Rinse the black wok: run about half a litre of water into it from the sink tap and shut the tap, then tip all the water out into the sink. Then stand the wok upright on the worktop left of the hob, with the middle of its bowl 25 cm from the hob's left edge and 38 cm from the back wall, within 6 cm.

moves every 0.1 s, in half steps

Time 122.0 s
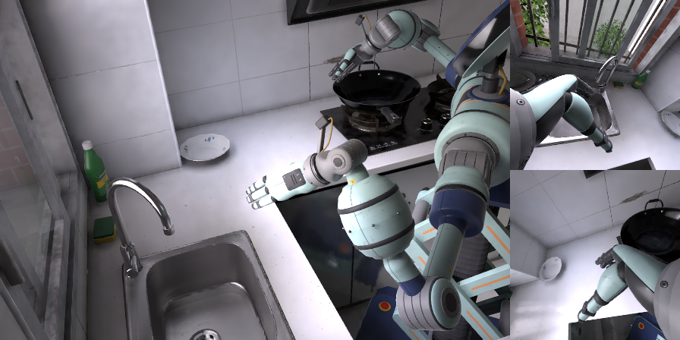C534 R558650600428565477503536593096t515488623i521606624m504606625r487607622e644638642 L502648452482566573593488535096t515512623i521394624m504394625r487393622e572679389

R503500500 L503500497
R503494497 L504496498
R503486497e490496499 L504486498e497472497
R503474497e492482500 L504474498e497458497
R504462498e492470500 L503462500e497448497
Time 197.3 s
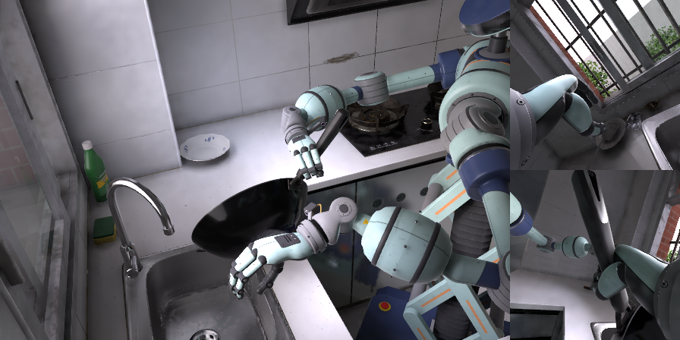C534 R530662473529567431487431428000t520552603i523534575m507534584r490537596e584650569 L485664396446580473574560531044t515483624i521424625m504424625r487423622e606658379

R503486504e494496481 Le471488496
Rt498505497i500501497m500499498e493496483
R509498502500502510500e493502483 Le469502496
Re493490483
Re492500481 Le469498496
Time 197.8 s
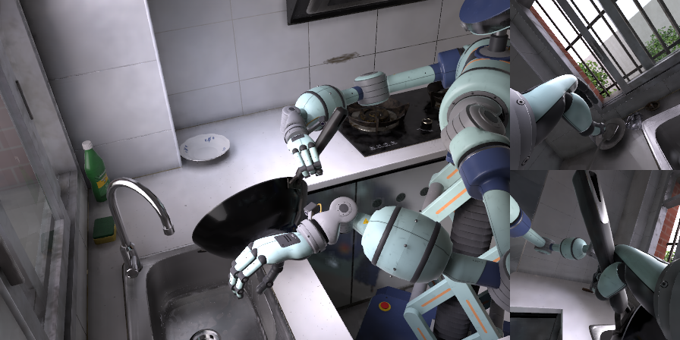C534 R529661473528566430486431429000t520552603i523534576m507534584r490537596e584650568 L485664396446580473574560531044t515483624i521424625m504424625r487423622e606657379

R507488503e492492481 Le466496494
Ri500501497e491500483 Le468504494
Re489496484 Le466498492
Re489494484 Le467492490
Rt498505497i499501497m500499497e489494486 Le467492490
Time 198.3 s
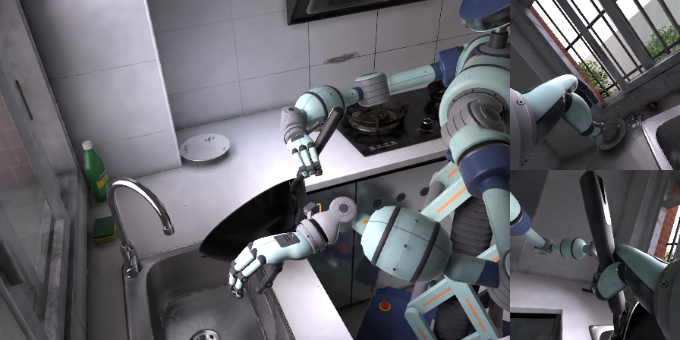C534 R529661473528565430486430430000t520551604i524533576m507534585r490537596e585650568 L485664396446580473574560531044t515483624i521424625m504424625r487423622e606657379

Re489494486 Le467492490
Re489492486 Le467492490
hold
hold
hold
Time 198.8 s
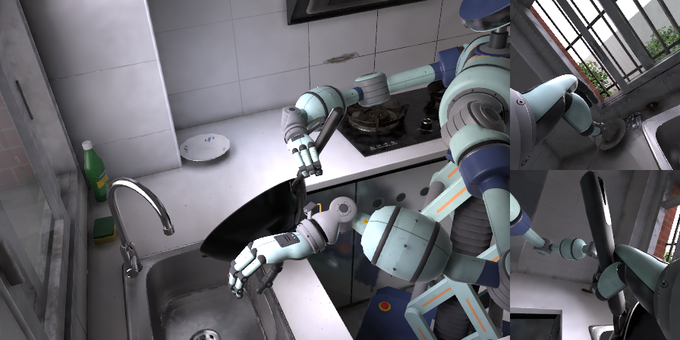C534 R529661473528565429486430430000t520551604i523534577m507534586r490537596e585651569 L485664396446580473574560531044t515483624i521424625m504424625r487423622e606657379

hold
hold
hold
hold
hold
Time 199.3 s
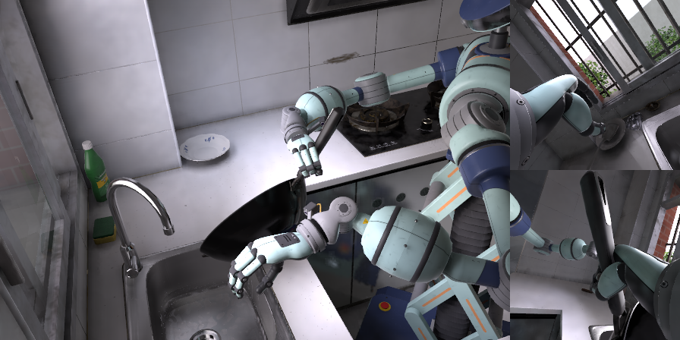C534 R529661473528565429486430430000t520551604i523534577m507534586r490537596e585651569 L485664396446580473574560531044t515483624i521424625m504424625r487423622e606657379

hold
hold
hold
hold
hold
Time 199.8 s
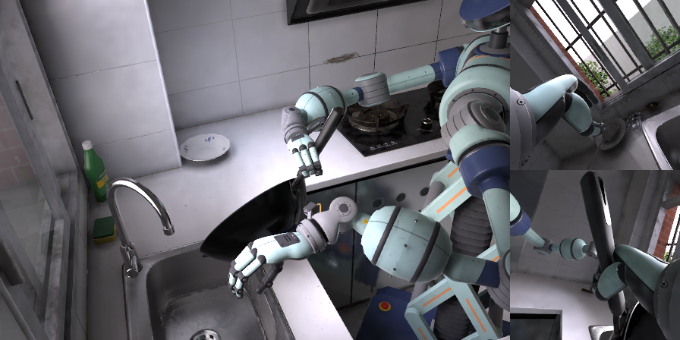C534 R529661473528565429486430430000t520551604i523534577m507534586r490537596e585651569 L485664396446580473574560531044t515483624i521424625m504424625r487423622e606657379

hold
R506484501500500512500
R508476498498500513500
R508468498498502513500
R508464500502502510500
